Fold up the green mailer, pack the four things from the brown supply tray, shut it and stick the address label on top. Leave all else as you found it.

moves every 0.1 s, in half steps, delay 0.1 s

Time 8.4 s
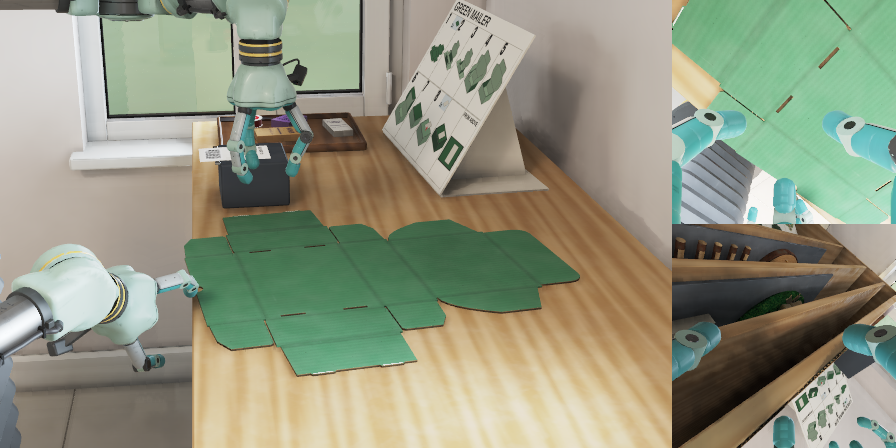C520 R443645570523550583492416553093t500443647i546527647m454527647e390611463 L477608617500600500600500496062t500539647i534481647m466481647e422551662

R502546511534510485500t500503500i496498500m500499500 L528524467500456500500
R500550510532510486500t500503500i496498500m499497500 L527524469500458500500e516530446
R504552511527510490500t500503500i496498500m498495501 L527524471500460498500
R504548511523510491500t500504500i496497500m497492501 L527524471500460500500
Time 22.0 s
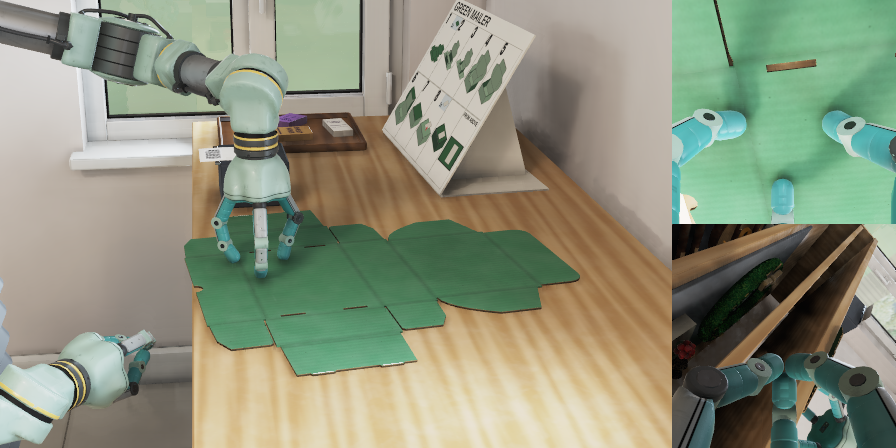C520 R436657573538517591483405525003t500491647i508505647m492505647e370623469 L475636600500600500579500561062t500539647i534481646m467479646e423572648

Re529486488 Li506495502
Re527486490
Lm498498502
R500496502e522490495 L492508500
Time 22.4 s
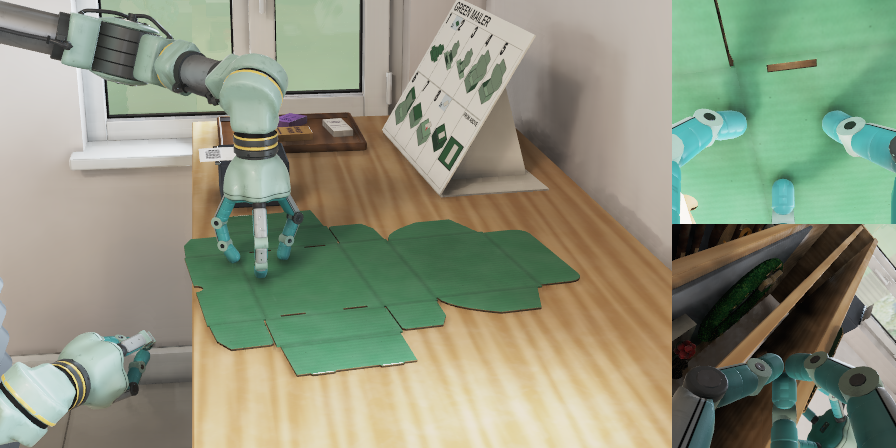C520 R436657572538517591483405525003t500491647i508505647m492505647e374621467 L475636600500600500579500561062t500539647i533481646m466480646e423572648

R501494506e516494500 L492504500
R501492513502502500500e513500507 L495500503500502500500m498498501
R505492524504504501500 L503494505500506500500i505495501
R506490536508506502500 L514490509500512500500
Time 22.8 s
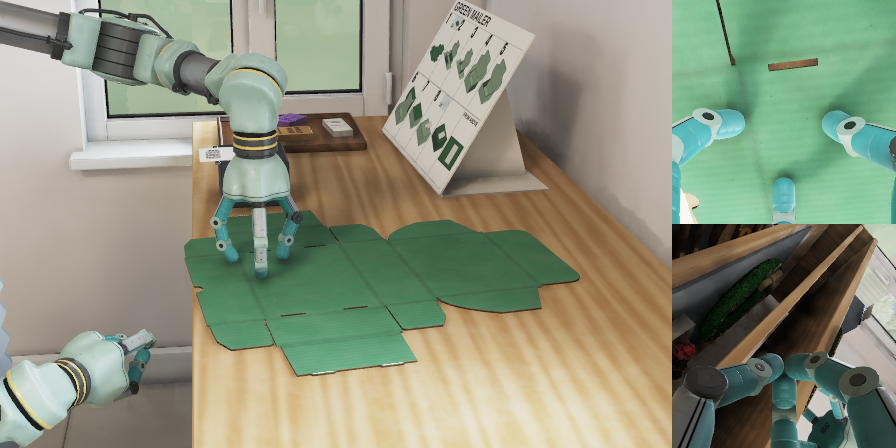C520 R437657573538517591483405525003t500491647i508505647m492505647e377620466 L475635600500600500579500561063t500539647i535480647m466480647e423572648

R508488547509506504500 L530488515500522500500m498499500
R507486553511506505500 L543490520500532500500i498502499m500501499
R510484556511508505500 L551494521500536500500i496504499m501502499
R512484558512508503500 L554496522500538498500i495504499
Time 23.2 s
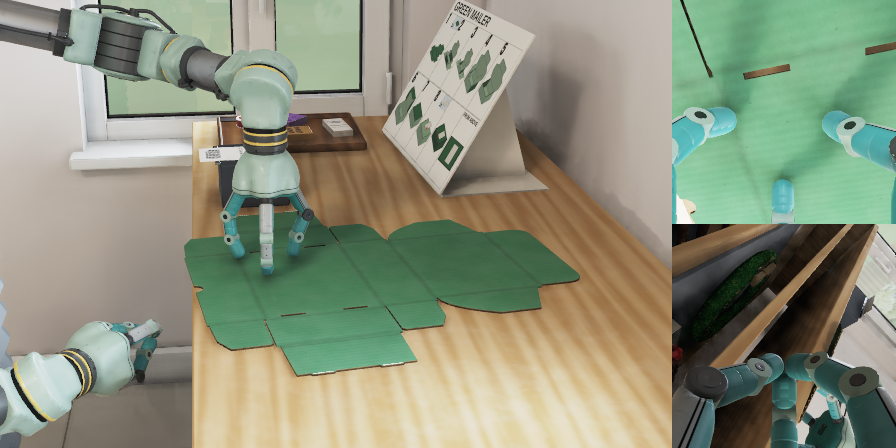C520 R438655580541513590485403521003t500491647i508505647m492505647e377623472 L479634602499600500585501552068t500539647i538476648m465479648e424570647

R512484558511508505500 L554496522500538498500
R512484558511508505500 L549498521500534498500
R512484558511508505500 L535502516500526500500
R511484560512508503500 L522506511500516500500
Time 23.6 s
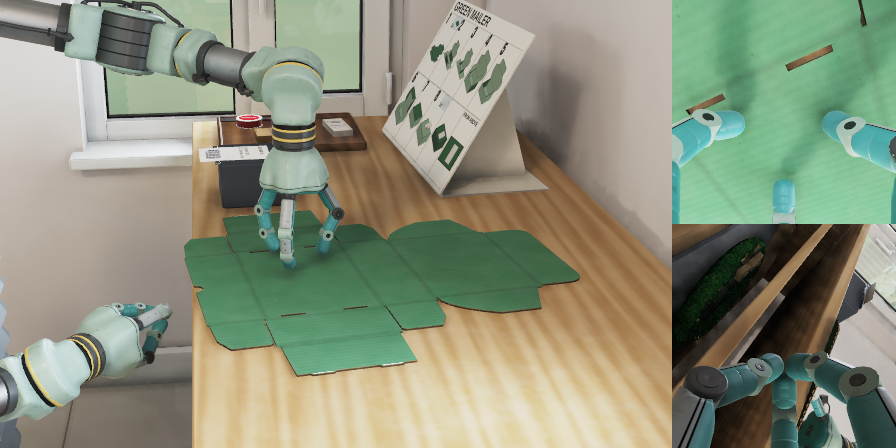C520 R441653589544508589488402515003t500491647i508505647m492505647e376628481 L488634606499600500595501532063t500539647i534480647m466480647e427567639

R511482560512508503500 L509510504
R510482557511508505500 L502512502500504498500
R509482551509506504500 L496510501
R507486543507506504500 L496510501
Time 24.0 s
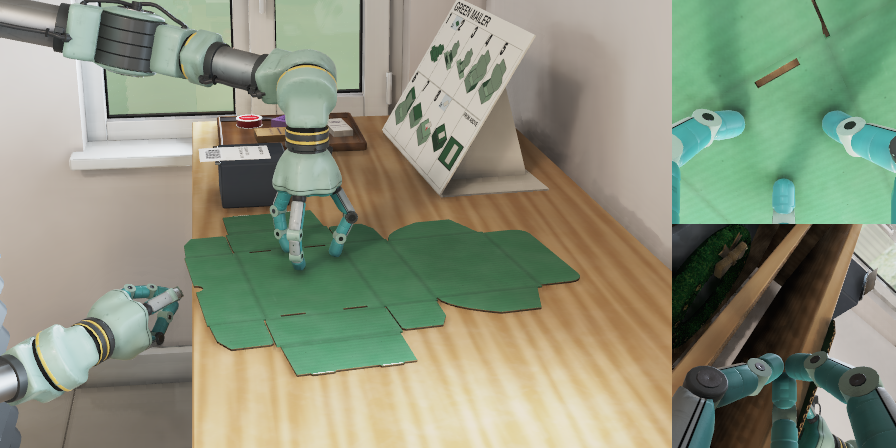C520 R443650599548503587491401508003t500491647i508505647m492505647e374632492 L491635607499600500597501525063t500539647i534480647m466480647e428566635

R506488530506504501500 Li500501500
R504492519 Li500501500
hold
R501496504 L496510501
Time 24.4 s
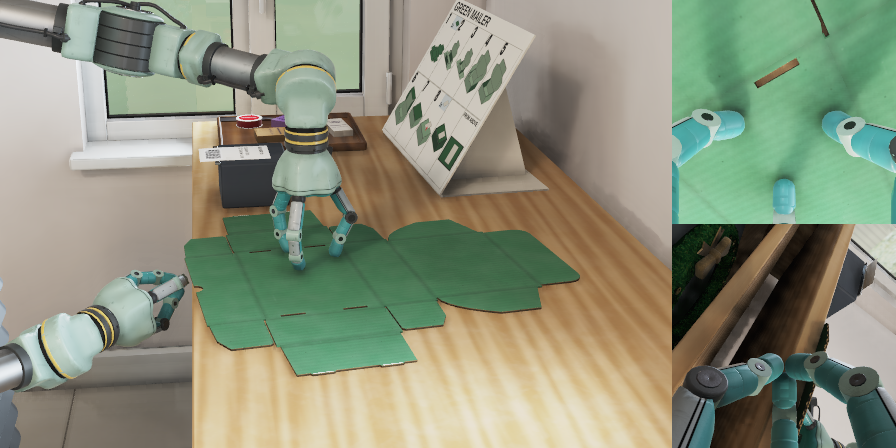C520 R444648605551500586492400505003t500491647i508505647m492505647e374634498 L491636607500600500597500525063t500539647i534480646m466480646e428566635

Li499502500
hold
R498498502
Li499502501
R498496502
R500492502
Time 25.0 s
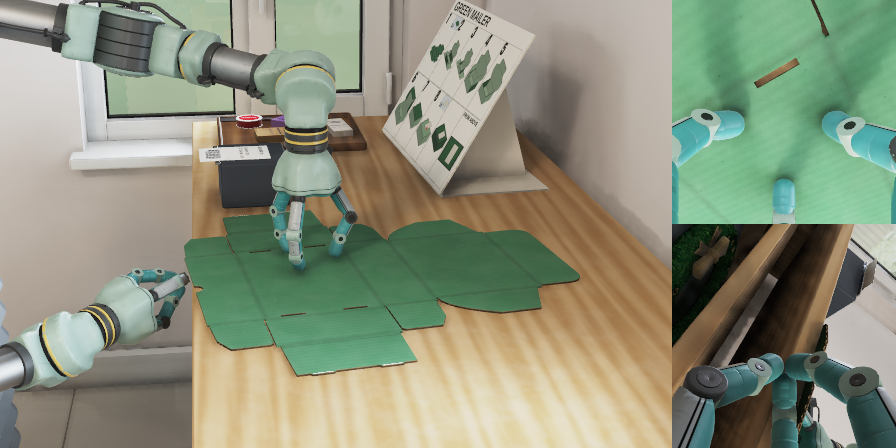C520 R444648605551500586492400504003t500491647i508505647m492505647e374634499 L491636607500600500597500525063t500539647i534480646m466480646e428566635

R502484502 Li498503501
R503476503
R502470500
R500468500
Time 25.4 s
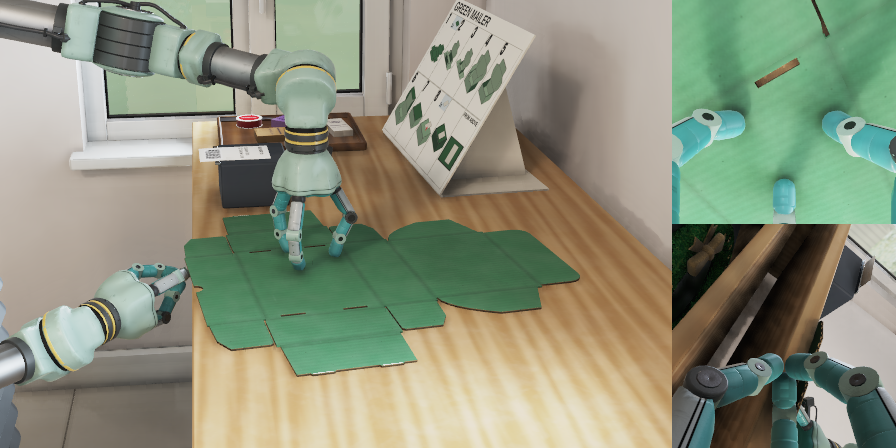C520 R445646606551500586492400504003t500491647i508505647m492505647e375634499 L491636607499600500597500525062t500539647i534480647m466481646e428566634

R500466498 Lm501500501
R500464498m499501500
R504464501498500502500
R506464501495498503500 Li498503500
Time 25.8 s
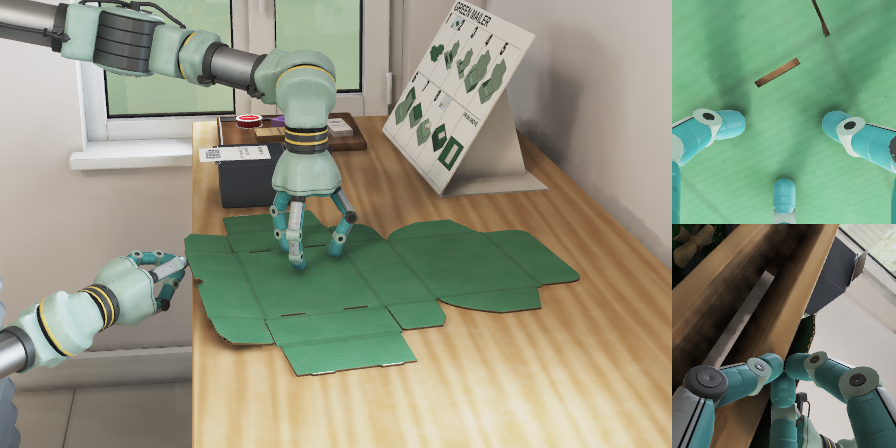C520 R444640605551500586493400505001t500490647i508505647m494503646e376633496 L491635607499600500597501525062t500539647i534480647m466481647e428566634

R507464504490496506500m497502501
R510464502486494507500 Lm500499501
R512464501484494509500m496504503
R513466499484494509500 Li499501500m500498501
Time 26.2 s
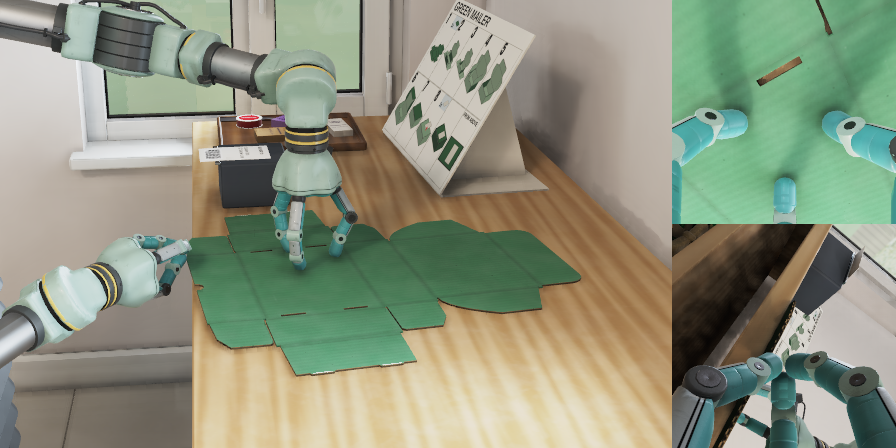C520 R446635606549506587496401510003t500490647i508505647m492504646e383630493 L491635607499600500597501525061t500539647i534482647m467482647e428566634

R515468497484496509500m500500501 Li499500500
R517470498482496508500
R521472498482496508500m501499499 Lm499498501
R521474498482496508500
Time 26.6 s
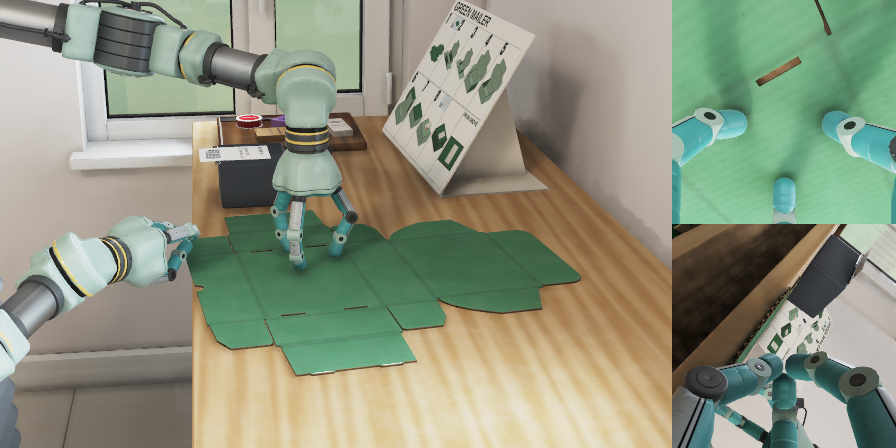C520 R448630605546517587500402519004t500490647i508505647m491505647e396622488 L492635607500600500597501525061t500539647i534481646m467481647e428566635

R523476499484498509500
R525476499484498509500 Li498500500m499498501
R527478500486498509500
R529482498486496507500 Li498499501
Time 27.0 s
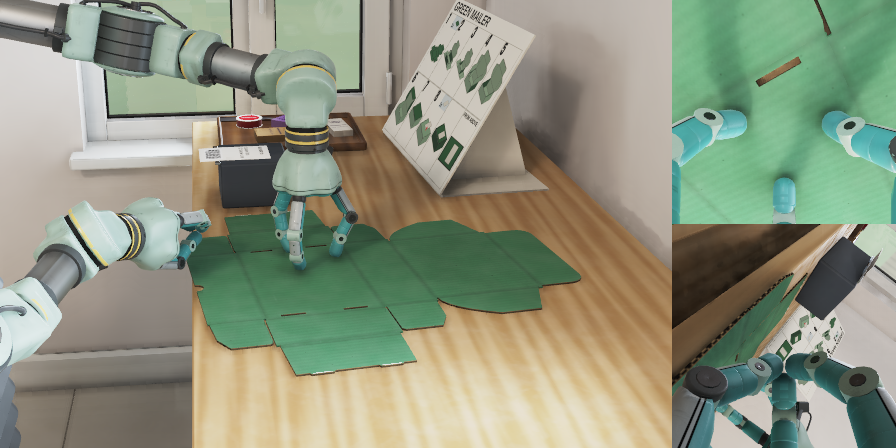C520 R452627605544528585505404528003t500490647i508505647m492505647e407614487 L492636607500600500597500525061t500539647i534481646m467481647e428566635

R529486498486496507500 Lm499497501
R529488498486496507500
R531490499487498505500 Lm499497501
R531492501487498505500 Li499499500
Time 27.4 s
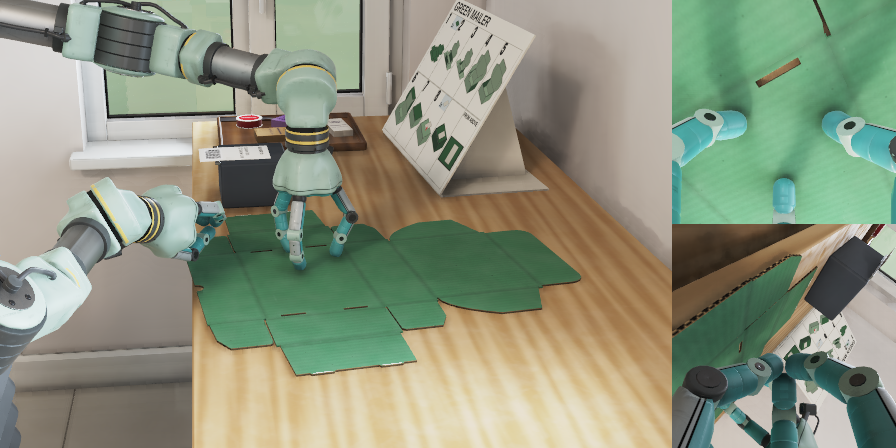C520 R457625605541536584508407536003t500490647i508505647m492505647e417605487 L492635607500600500597500525061t500539647i533481647m466481647e428566635

R530494503489496504500
R528492504491496504500
R524494503 Lm498498501
R516494500495498503500
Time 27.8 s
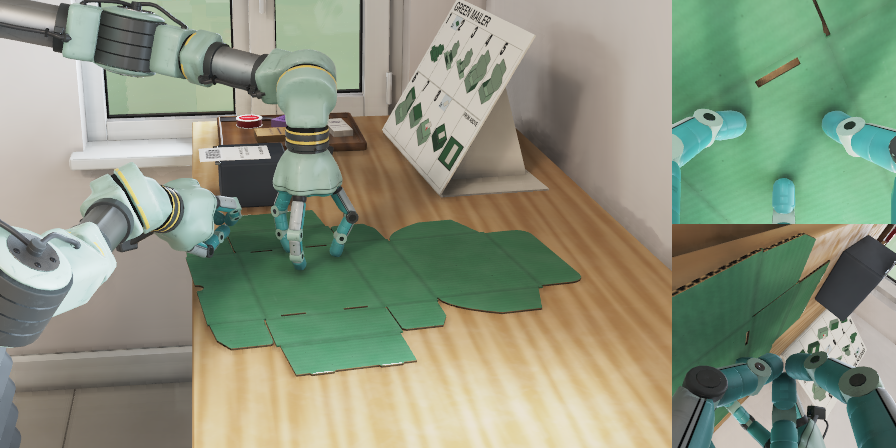C520 R462624605538542582510410542003t500490647i508505647m492505647e423598488 L492635607500600500597500525062t500539647i534481646m467480647e428566635

R510498500
hold
hold
R498498500
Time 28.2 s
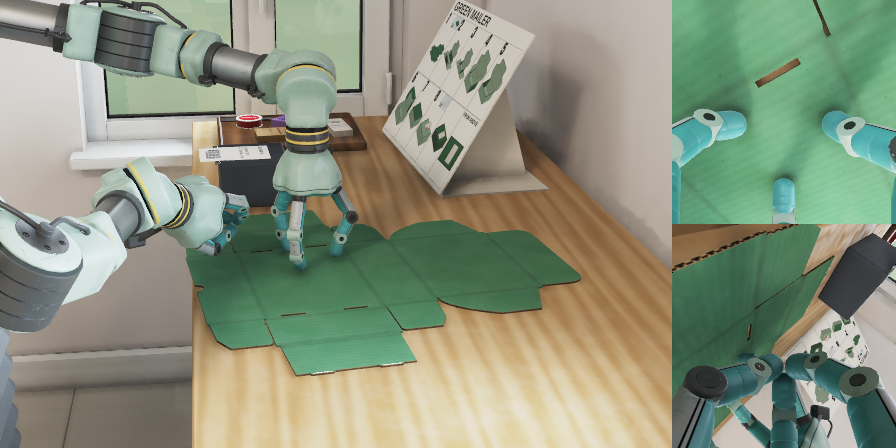C520 R464624605537544582510410543003t500490647i508505647m492505647e426594488 L492636607500600500597500525061t500539647i533481646m466481647e428566635

R498498500 Li500499501
hold
R496498499 L494508501t500507500i506495501m492494501
R489500494500500498500 L496504501t500515500i515490501m482489500
R479500483503502497500 L496500501t500522500i526484499m472482498
R465502472503502495500 L494494499t500525500i537478497m462478496
R453502461506502493500 L493492496t500527500i541476492m461477490
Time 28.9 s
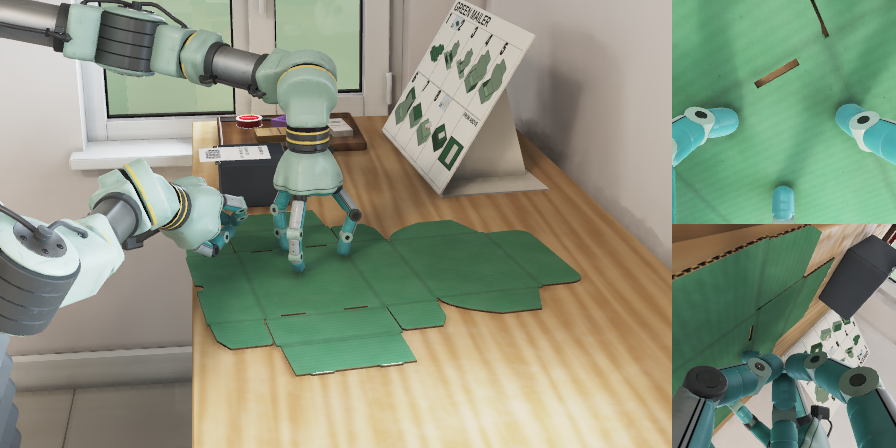C520 R463624604538543582510410543003t500490647i508505647m492505647e425595487 L492635607500600500597500525088t500553647i542475647m454472647e428566635

R445504451506502493500 L491488494m483491498
R442504446508502492500 L492490490t500509500i506498500m499501502
R441506444508504492500 L491494486t500506499i493505504m508506505
R445508445508504490500 L489496483t500503500i491506506m506504504
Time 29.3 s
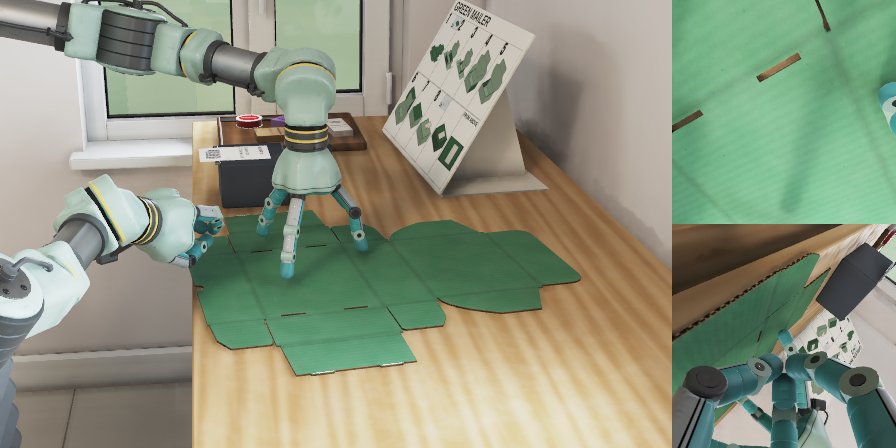C520 R456625596540539583507409540003t500490647i508505647m492505647e416601479 L491634606500600500597500525142t500579647i581453641m422455643e428566636

R448516446508504490500 L489496483i494504503m503502502
R452526446509504488500 L491496486t500499500
R454540449509504486500 L491496486
R457548452512504484500 L491494486
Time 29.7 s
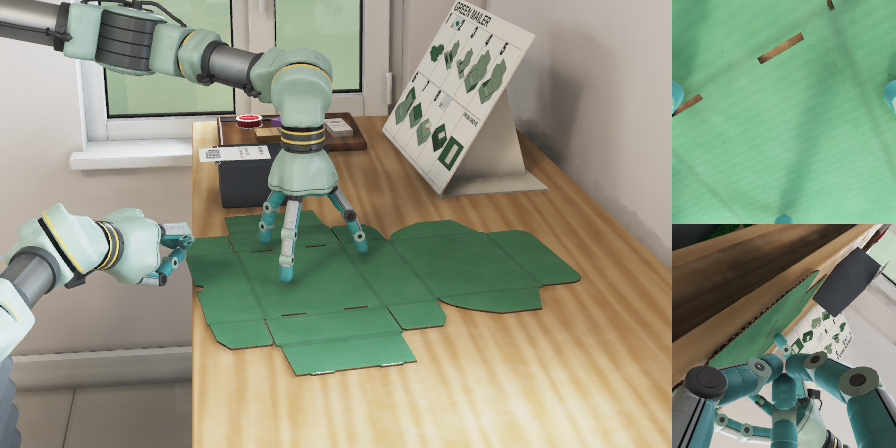C520 R447628587544533583503406535003t500490647i508505647m492505647e403608470 L490634603500600500597500525142t500582647i571459646m428459646e428566635

R463554455512504482500 L491494486
R470558459512504484500 L493496486
R477562466510504484500 L492498488
R485566474509504486500 L494502490
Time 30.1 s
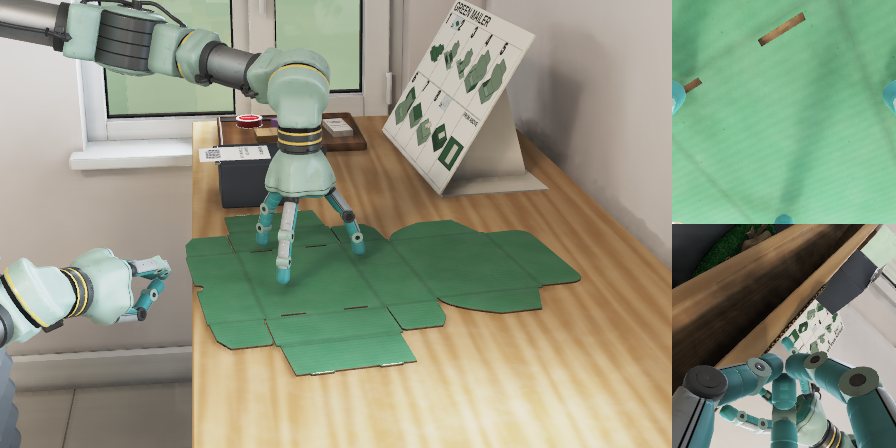C520 R441636579549523584495405529003t500490647i508505647m492505647e385615465 L489634600500600500597500525142t500582647i571459646m428459647e428566634

R490572481509504488500 L495506495
R495574487509504488500 L496510499
R497574487508504490500 L496512501
R497564487506502489500 L495512503
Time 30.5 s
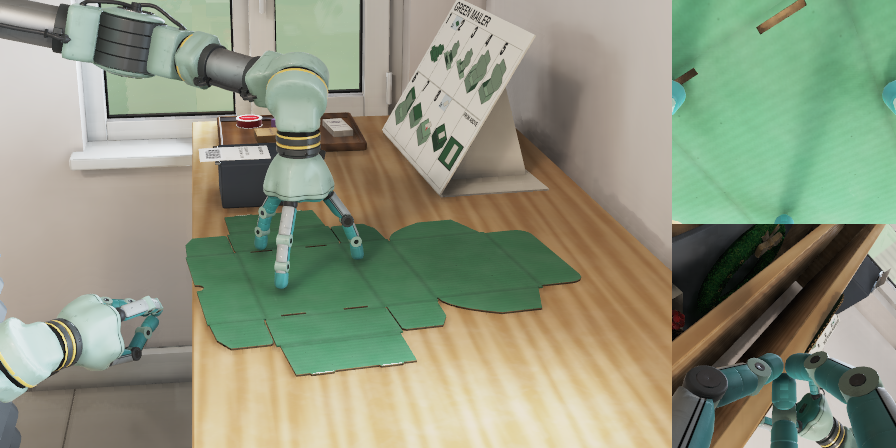C520 R439648575552515584488404524003t500490647i508505647m492505647e370623469 L489635599500600500597500525142t500582647i571459646m428459647e428566633

R496550489504502493500 L496510501
R497532493503502495500 L496508501m501500500
R498518498
hold
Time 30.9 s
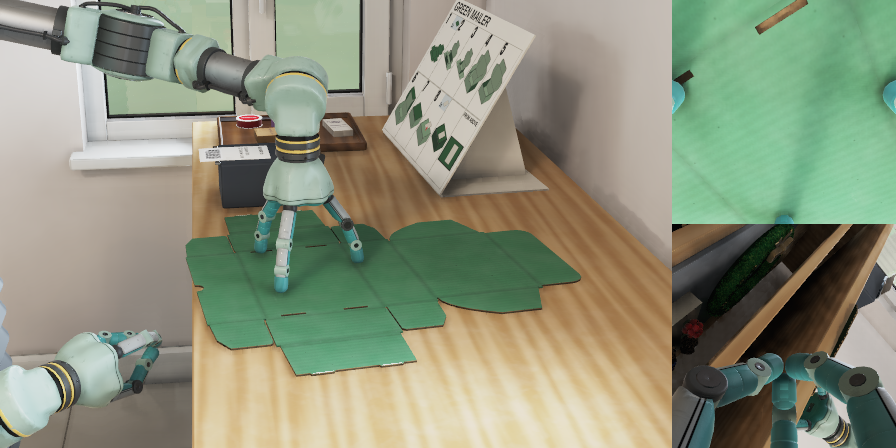C520 R439657573553509584483404521003t500490647i508505647m492505647e363628475 L489636599500600500597500525142t500582646i571459646m428459646e428567633

hold
Li499500501m501501501
hold
Lm502501501
hold
L494508501
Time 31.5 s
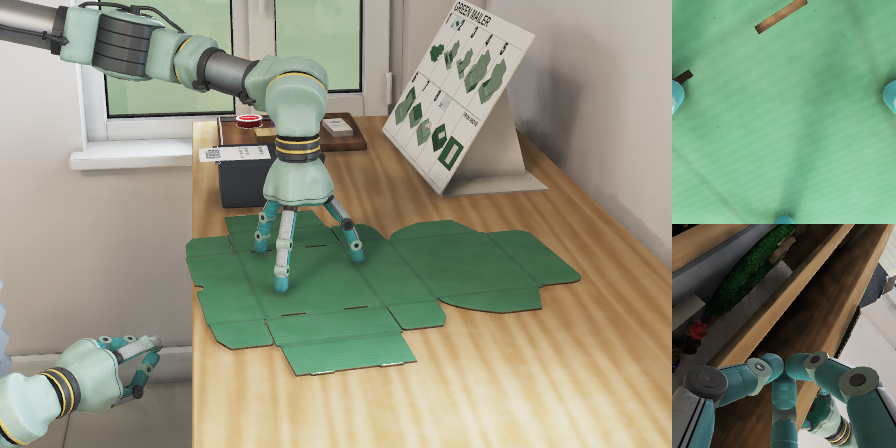C520 R439658573554509584483404521003t500490647i508505647m492505647e362628476 L489636599500600500597500525142t500582646i572459647m429458646e428567633

L488508499500502500500m502502501
L482508496500504500500
L477508495500506500500i498500501
L471508494500506502500t500499501
L465508492500506500500m502498500
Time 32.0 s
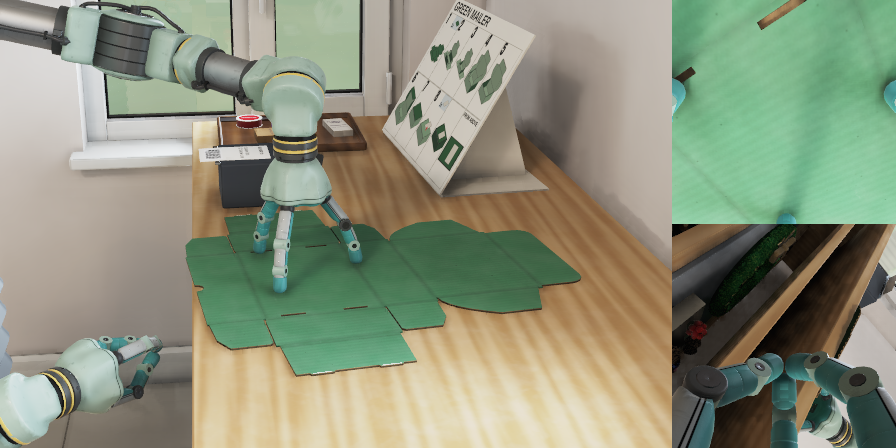C520 R439658573554509584483404521003t500490647i508505647m492505647e362628476 L488636598500600500597500523142t500583646i572460647m428461647e427567634

L463508492500508500500
L461508491500508500500i497498500m503497500
R498498502 L461508491500508502500t500497501m503497501
L463508492500508502500e492518517
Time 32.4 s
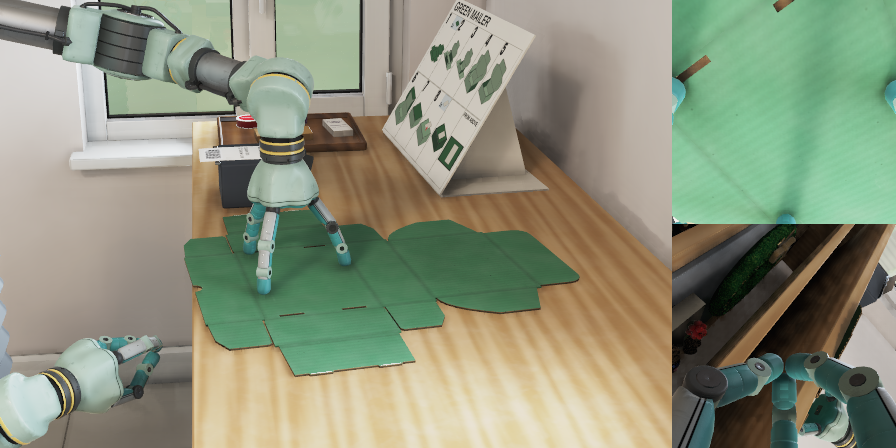C520 R439658573554509584483404521003t500490647i508505647m492505647e362628476 L483636597500600500598500519142t500583647i572460647m429460646e427568639

L463508490i497498500
L468508489500506500500
L468510489500506500500t500497501
L474510490
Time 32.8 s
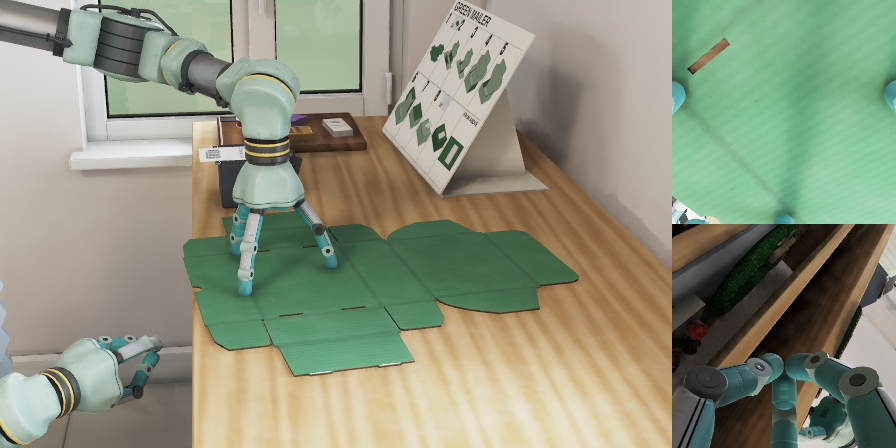C520 R439658573554509584483404521003t500490647i508505647m492505647e362628476 L478636595500600500599500516142t500583646i571459646m429459647e426570642

L477510495502504502500t500497501i498499501
hold
Lt500497501
hold
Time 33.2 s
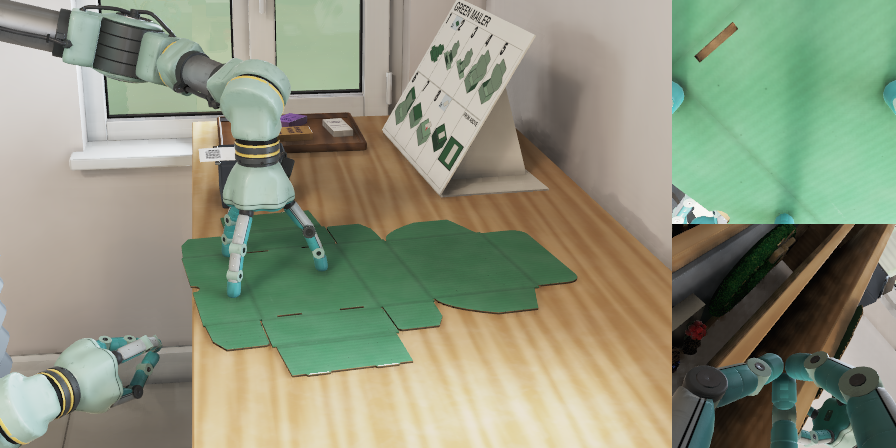C520 R439658573554509584483404521003t500490647i508505647m492505647e362628476 L476636594500600500599500513142t500582647i571458646m429459647e425570643

hold
Li498500501m502498500
hold
Re516494493 Lt500496501
Li498500501
Re528488486
hold
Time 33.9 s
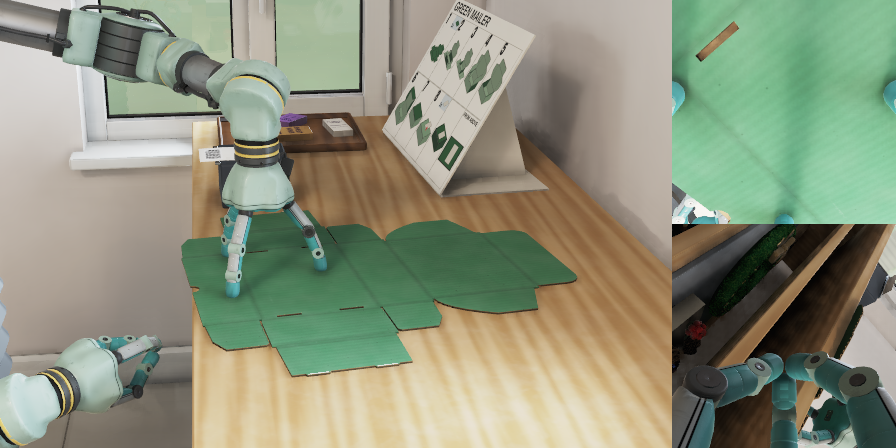C520 R439658573554509584483404521003t500490647i508505647m492505647e363628475 L476636594500600500599500513142t500582646i571459647m429459646e425570643

Re528488486
hold
Re529488488
hold
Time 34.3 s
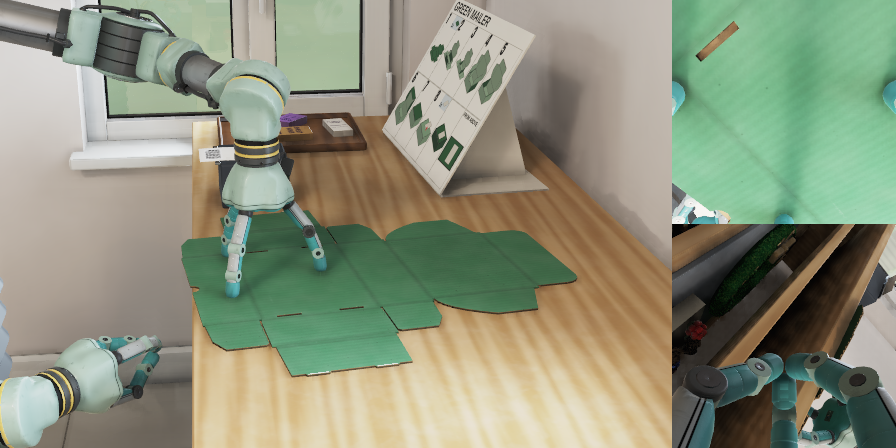C520 R439658573554509584483404521003t500490647i508505647m492505647e366626473 L476636594500600500599500513142t500582646i571459647m429459646e425570643

Re531486488
Re531486488 Lt500497502
Re536484487
Re535486489 Li498501501m503498501
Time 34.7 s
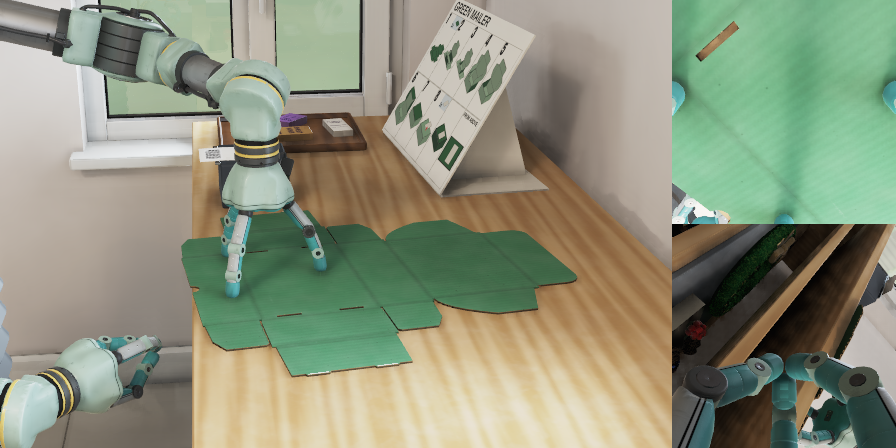C520 R439658573554509584483404521003t500490647i508505647m492505647e370624471 L476636594500600500599500513142t500582646i571459647m429459646e425570643

Re535484489
Re539482488
Re543480489 Lt500497501
Re547478490
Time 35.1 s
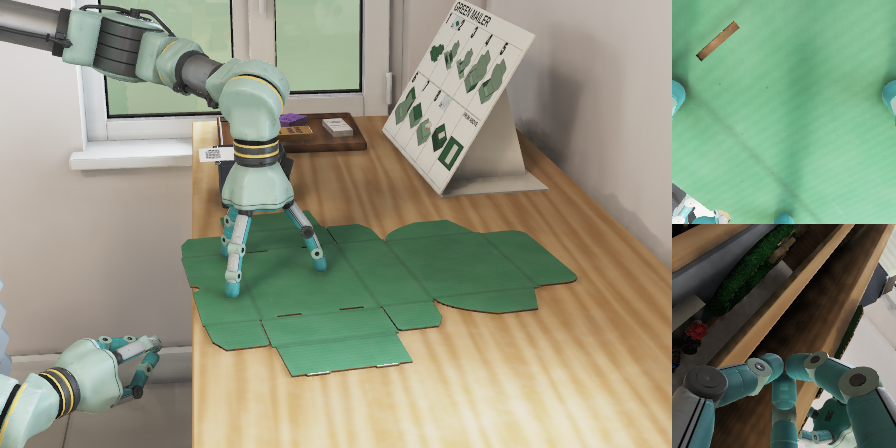C520 R439658573554509584483404521003t500490647i508505647m492505647e375622469 L475636594500600500599500513142t500582647i571459647m429459647e425570643

Re553474491
Re557472494
Re562470497 Lt500497500i498500500
Re562468499 Lt500496500i496502500m504500500
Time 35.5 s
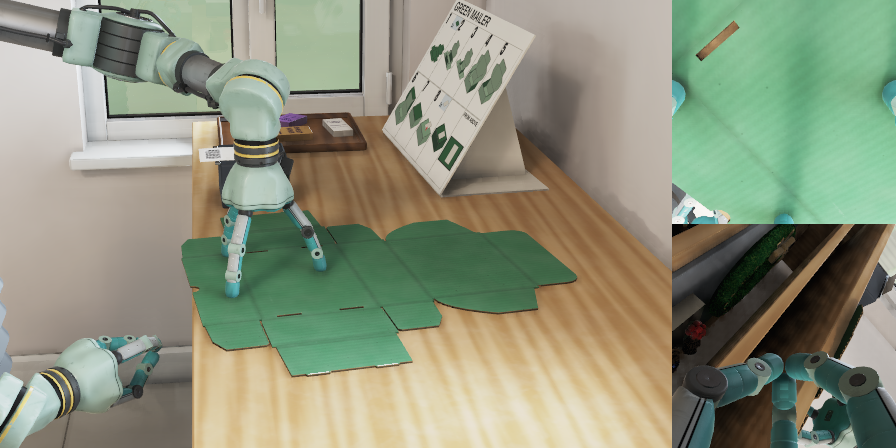C520 R439658573554508584483404521003t500490647i508505647m492505647e383618468 L476636594500600500599500514142t500582647i571459647m429459647e425570643

R499498506497500497500 L491506502t500489500i490506500m510505500
R499500512495500493500e526494512 L493500503t500487500i489506500m511506500
R498504528490500488500 L497492503t500487501i488507501m512507501
R501508541488500481500 L505488507t500490501i488507501m512507501
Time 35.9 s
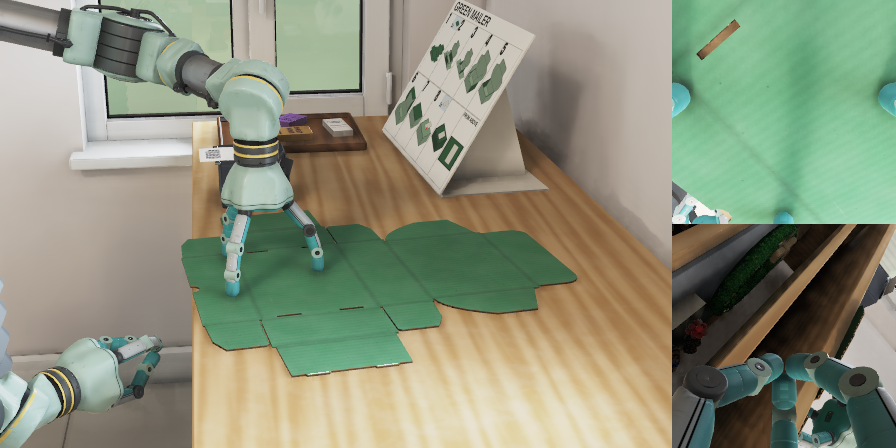C520 R439658573554509584482404522003t500490647i508505647m492505647e391614468 L475636594500600500599500513136t500576646i566462646m434461646e425570643

R501510551485502476500 L513486513500496500500t500492501i488507501m511507501
R502512556483502474500 L525488518500494500500t500494500i489506500m510507500
R500512557481502473500 L530490521500492500500t500495500i496502500m504503500
R502510558480502471500 L530492521500492500500t500494500i496502500m504502500
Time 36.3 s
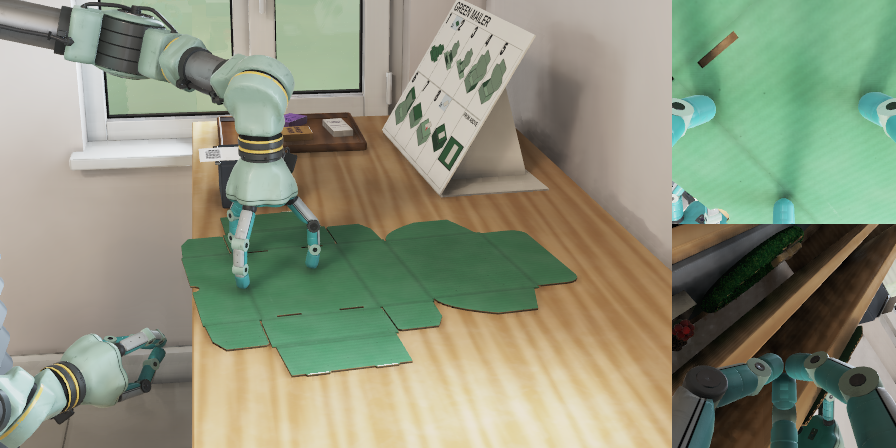C520 R440660581556509583471409529003t500490647i508505647m492505647e389619474 L477635596500600500599500515107t500564647i551470647m447470647e426569643

R500512557480502471500 L530494523500492500500t500493500i498501500m503502500
R501512560482502471500e491530561 L531494525500492500500i487508499m513508499
R499514561482502471500e492528564 L533496526500492498500t500501500i499501500m501501500
R501512562482502471500 L535496526500492498500t500499500i498501500m502501500
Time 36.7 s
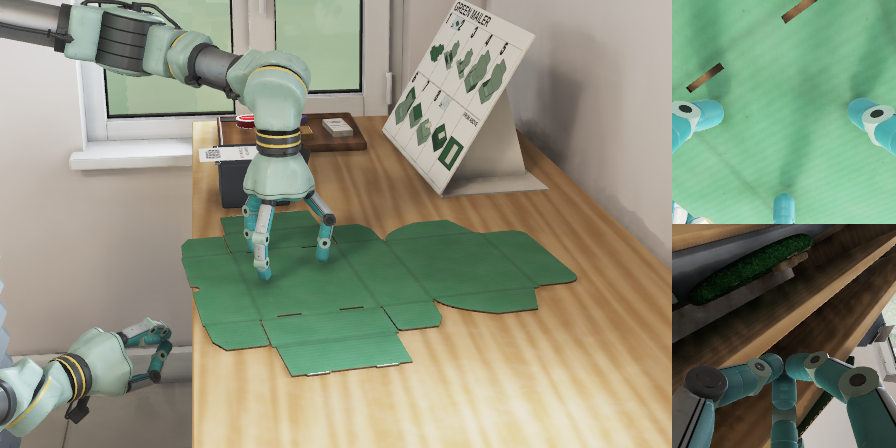C520 R440663590558508581457419539003t500490647i508505647m492505647e386625483 L483634599499600500598501519093t500557647i546473647m453473647e426567640

R502512558481502473500 L532498521500492498500t500498500i505497500m496497500
R502510554481502473500 L525498518
R503508542484502478500 L514502511500496500500
R501506531489502483500 L507506508
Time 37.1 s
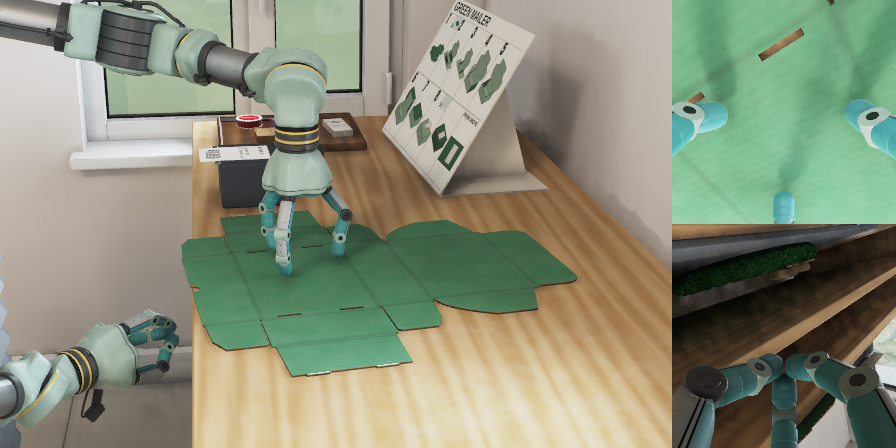C520 R441665600560507580445431548003t500490647i508505647m492505647e385629494 L489634603500600500597500524092t500556647i546473647m454473646e427566637

R500502518494502490500 L500510502
R500500508 L498512500
R499498504498500500500 L496510499m499500500
L496510501
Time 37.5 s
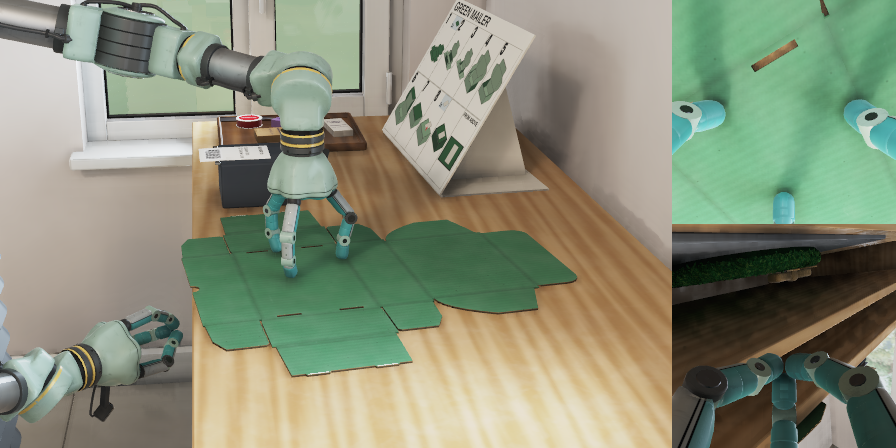C520 R441666604561506579440438551003t500490647i508505647m492505647e384631498 L490636604499600500597501524093t500555647i547473646m453473646e428567635

L496510501
R500498500 Lm498500501
hold
hold
hold
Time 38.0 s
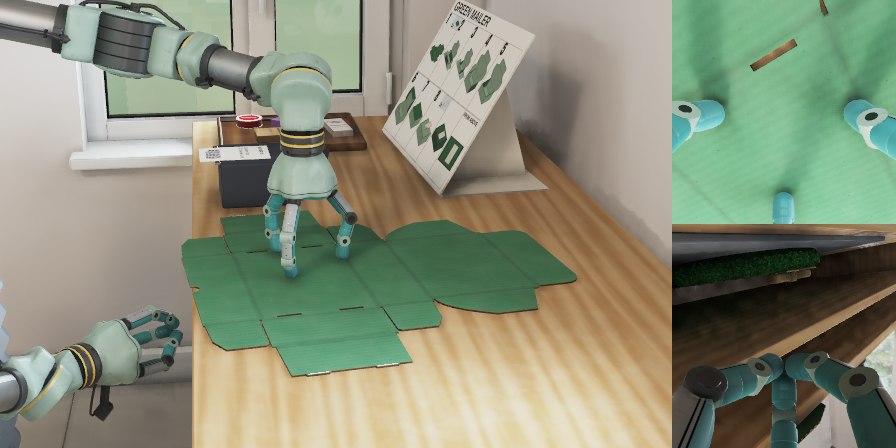C520 R441666604561507579440438552003t500490647i508505647m492505647e384631499 L490636604499600500597501524093t500555647i547473646m454473646e428567634

Li501500501m497500501
R500498498
hold
Li501499501
hold
Lm496499501
hold
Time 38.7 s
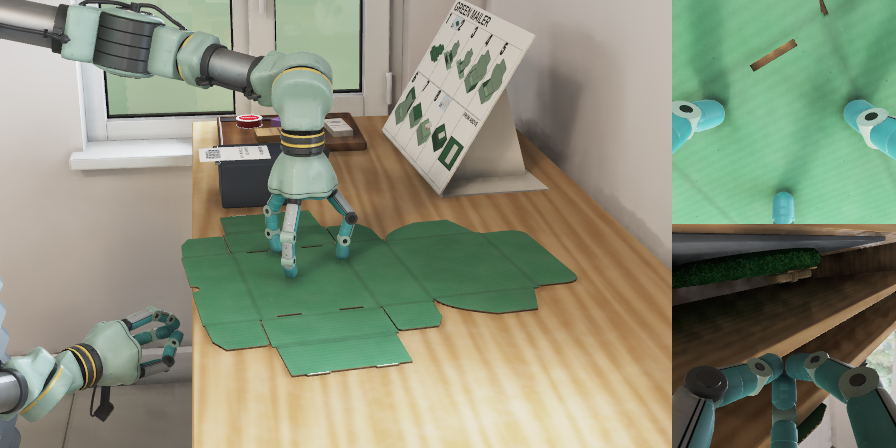C520 R442666604561507579440438552003t500490647i508505647m492505647e384631498 L490636604499600500597501524093t500555647i547473647m453473647e428567634

hold
Rm492505499
Lm495499501
Rm481511506
Rm481511506 Lm495500500
Rm480511505
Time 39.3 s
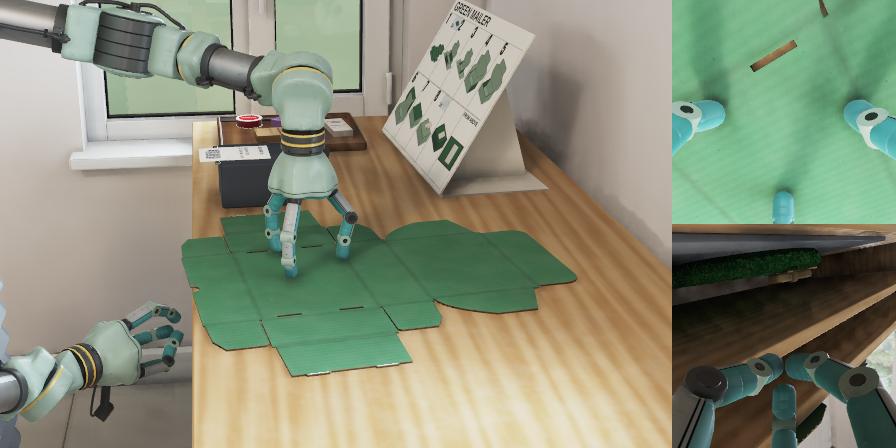C520 R442666604561507579440438552013t500490647i508505647m479513649e384631498 L490635604499600500597501524093t500555647i547472647m453472647e428567634

Rm480511502 Li502499500
Rm479512500 Lm495499500
Rm479512499
Rm479512497 Lm494499500
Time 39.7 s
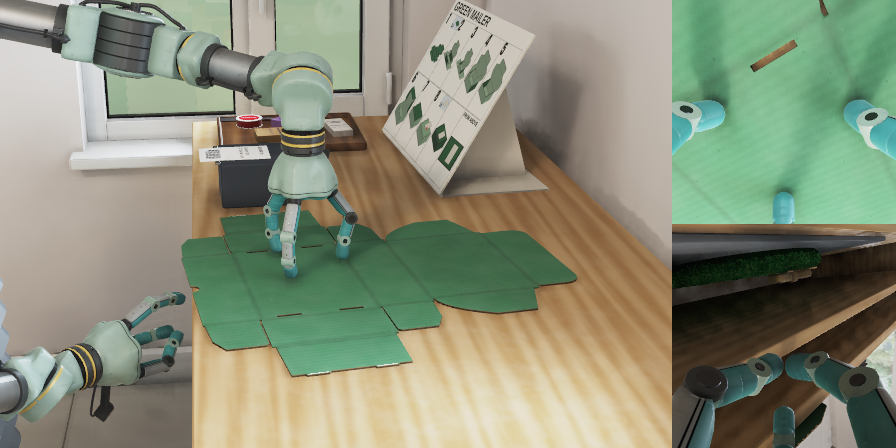C520 R442666604561507579440438552032t500490647i508505647m454526653e384631498 L490636604499600500597501524093t500555647i547473647m453473647e428567634

Rm480511495
Rm484509495 Li503499500
hold
hold
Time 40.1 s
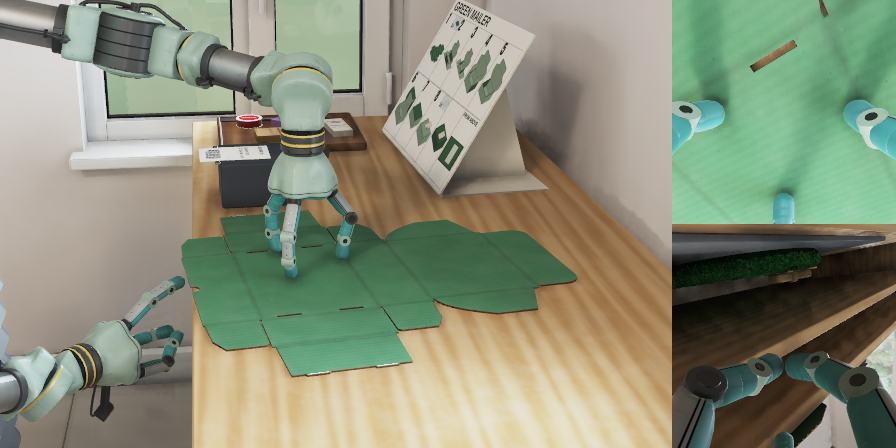C520 R442666604561507579440438552049t500490647i508505647m432539648e384631498 L490636604499600500597501524094t500555647i547472646m452472646e428567634

R502498502 Li503499501
R505496505
R508490510
R508486512
